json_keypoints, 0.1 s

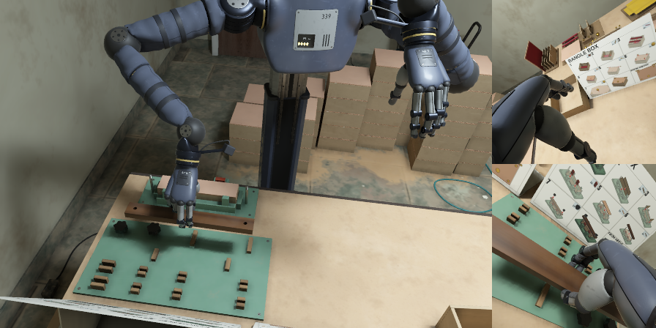R 484 -390 113, 2 -1 -100, 96 -28 2, 34, tips 15 23 124, 23 72 125, 6 73 125, -10 42 56, -22 42 51. L 576 61 463, 0 0 -100, -100 0 0, 96, tips 15 12 123, 21 -106 124, 4 -106 125, -13 -107 122, -28 -104 102. Base. Camera 1207 -367 902, -75 13 -65, 14 99 3
{"right": {"points": [481.7, -388.4, 233.3, 458.1, -382.5, 112.7, 509.9, -397.8, 113.9], "thumb": [14.9, 23.5, 124.3], "index": [23.4, 72.4, 125.3], "middle": [6.3, 72.6, 125.2], "ring": [-10.4, 42.2, 56.4], "little": [-21.7, 41.6, 51.5]}, "left": {"points": [576.3, 61.2, 582.8, 518.0, 61.2, 462.9, 634.0, 61.2, 462.7], "thumb": [15.1, 12.0, 123.1], "index": [21.1, -105.7, 124.2], "middle": [4.0, -106.2, 125.3], "ring": [-12.5, -106.9, 121.5], "little": [-28.1, -104.4, 102.2]}, "base": [0.0, 0.0, 0.000]}

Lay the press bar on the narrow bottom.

{"right": {"points": [452.6, -385.4, 238.4, 435.8, -381.7, 118.0, 473.6, -392.5, 118.8], "thumb": [17.3, 53.5, 114.3], "index": [21.7, 56.0, 121.3], "middle": [5.4, 57.3, 120.2], "ring": [-10.6, 42.4, 56.0], "little": [-21.0, 40.7, 52.1]}, "left": {"points": [575.9, 61.3, 582.9, 517.8, 61.3, 463.0, 633.8, 61.4, 462.9]}, "base": [0.1, 0.0, 0.001]}
